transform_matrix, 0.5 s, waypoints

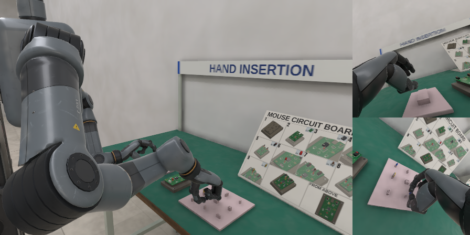R 430 -293 37, 5 0 -100, 97 -23 4, 0, tips 17 37 108, 25 55 109, 6 44 70, -13 41 62. L 425 48 75, 84 -24 -48, -53 -21 -82, 26, tips 17 -26 124, 25 -68 125, 6 -68 124, -13 -41 66. Base. Camera -1 -754 460, 55 80 -24, 82 -57 0
right matrix: 0.229 0.972 0.046 0.430 0.973 -0.229 -0.001 -0.293 0.010 0.045 -0.999 0.037; gripper: 0.000; thumb: 0.017 0.037 0.108; index: 0.025 0.055 0.109; middle: 0.006 0.044 0.070; ring: -0.013 0.041 0.062
left matrix: -0.092 -0.532 0.842 0.425 -0.947 -0.214 -0.239 0.048 0.308 -0.819 -0.484 0.075; gripper: 0.026; thumb: 0.017 -0.026 0.124; index: 0.025 -0.068 0.125; middle: 0.006 -0.068 0.124; ring: -0.013 -0.041 0.066
base: 0.000 0.000 0.000

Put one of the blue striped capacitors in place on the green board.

right matrix: 0.229 0.972 0.046 0.430 0.973 -0.229 -0.001 -0.276 0.010 0.045 -0.999 0.040; thumb: 0.018 0.038 0.107; index: 0.025 0.053 0.108; ring: -0.013 0.040 0.063
left thumb: 0.017 -0.027 0.123; middle: 0.006 -0.068 0.125
base: 0.000 0.000 -0.001
